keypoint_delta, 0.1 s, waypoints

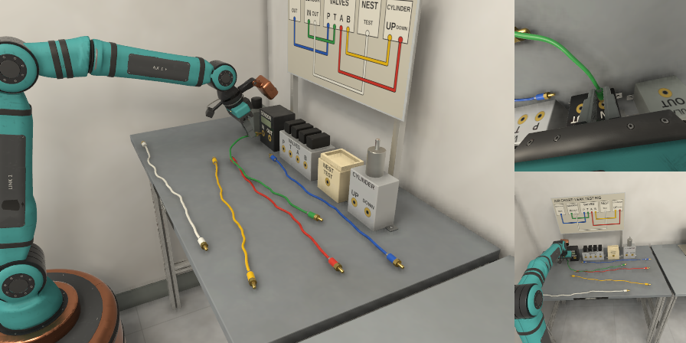R -40 508 1293, 38 91 17, -42 0 91, 13. Camera 558, -2 45 89, 100 4 0

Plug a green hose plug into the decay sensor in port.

R506500500495500512505500488
